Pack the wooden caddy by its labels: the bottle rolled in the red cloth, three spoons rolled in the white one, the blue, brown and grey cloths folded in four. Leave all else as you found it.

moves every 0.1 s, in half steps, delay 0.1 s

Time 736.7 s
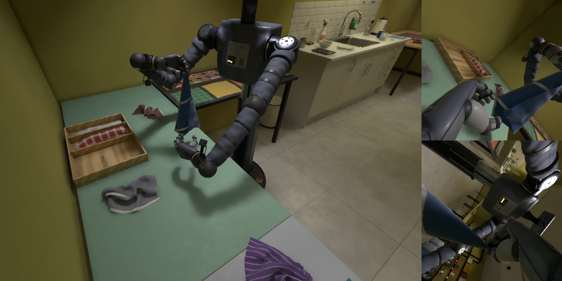C538 R475578477576511436564500576000t513544624i520551626m504548625r488547622l472549610e443615547 L476640443505508600600499495038t515480624i521427626m504427625r487426621l472424609e547597438

hold
hold
hold
hold
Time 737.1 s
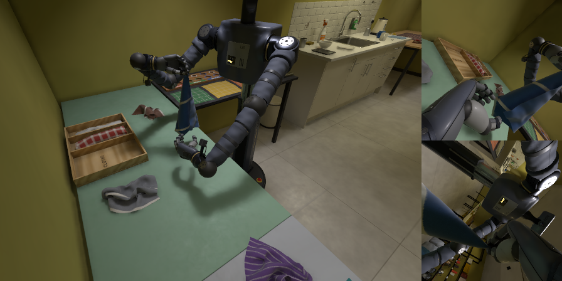C538 R475578477576511436564500576000t513544624i520551626m504548625r488547622l472549610e443615547 L476640443505508600600499495038t515480624i521427626m504427625r487426621l472424609e547597438

hold
hold
hold
hold
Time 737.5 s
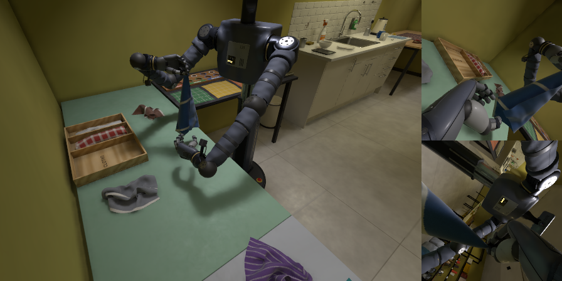C538 R475578477576511436564500576000t513544624i520551626m504548625r488547622l472549610e443615547 L476640443505508600600499495038t515480624i521427626m504427625r487426621l472424609e547597438

hold
hold
hold
hold
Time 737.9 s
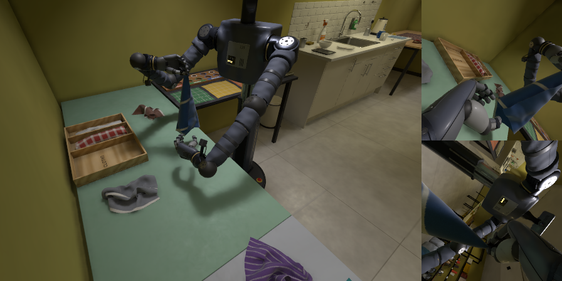C538 R475578477576511436564500576000t513544624i520551626m504548625r488547622l472549610e443615547 L476640443505508600600499495038t515480624i521427626m504427625r487426621l472424609e547597438

hold
hold
hold
hold
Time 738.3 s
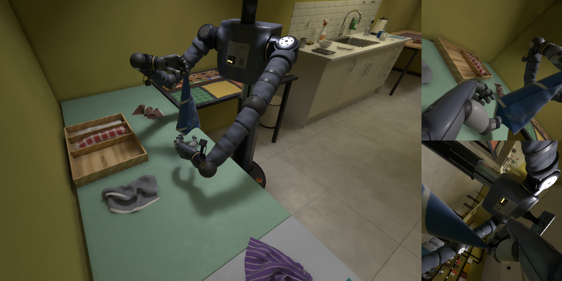C538 R475578477576511436564500576000t513544624i520551626m504548625r488547622l472549610e443615547 L476640443505508600600499495038t515480624i521427626m504427625r487426621l472424609e547597438

hold
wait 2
L498500504497502501500t500497500i500504500m500503500r500502500l500503500
L495498509495502502500t500495500i500506500m500505500r500504500l500505500
L493496514493504501500t500498500i500502500m500502500r500505500
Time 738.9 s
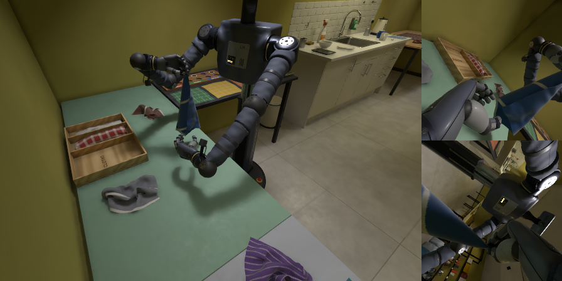C538 R475578477576511436564500576000t513544624i520551626m504548625r488547622l472549610e443615547 L476640444506510599600500494035t515479624i521429626m504429625r487427621l472426609e547596437

L494496515491506500500t500494499i500504499m500501499
L495498518490506502500t500498500i500501500m500501500
L494496520490504502500t500495499i500505499m500502500
L494496520488504501500t501488497i500507498m500504499
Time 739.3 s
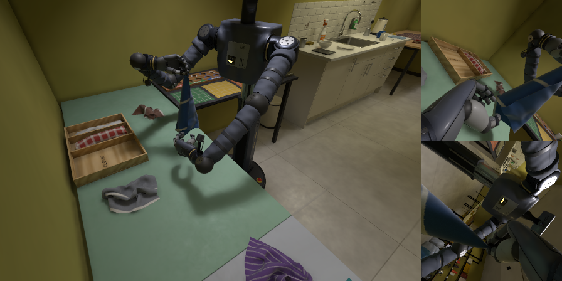C538 R475578477576511436564500576000t513544624i520551626m504548625r488547622l472549610e443615547 L475640448510516598600500490027t515474624i521433625m504431625r487432621l472429609e548592434

L495498518488506501500t500501500i500499500m500501500
L495498518490506502500
L494496520492508503500
L497496519492510503500t500503501
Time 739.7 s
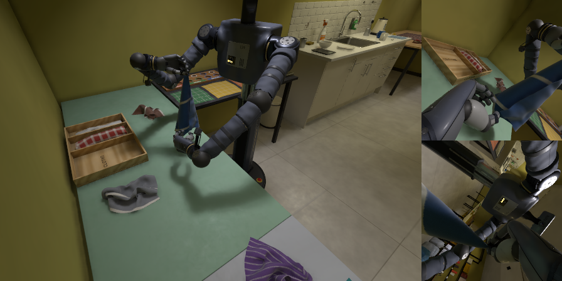C538 R475578477576511436564500576000t513544624i520551626m504548625r488547622l472549610e443615547 L474639452514524596599500486025t515473624i521433625m504433625r487432621l472429609e548588432

L498498521490510502500
L501498521491510500500
L502498517493510501500
R500500500 L505498516497512501500
